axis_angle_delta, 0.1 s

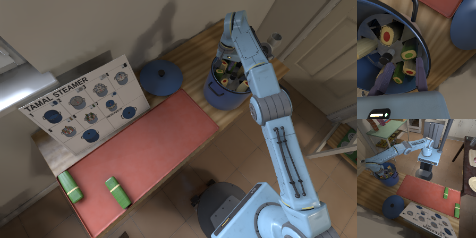R 698 -282 1038, -5 9 -99, 80 59 2, 49. Base. Camera 457 237 1655, 23 -30 -93, -65 -76 8

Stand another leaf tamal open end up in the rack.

position: 0.0 0.0 0.2; rotation: 0.42 0.88 0.22 0.2
base: 0.0 0.0 0.0
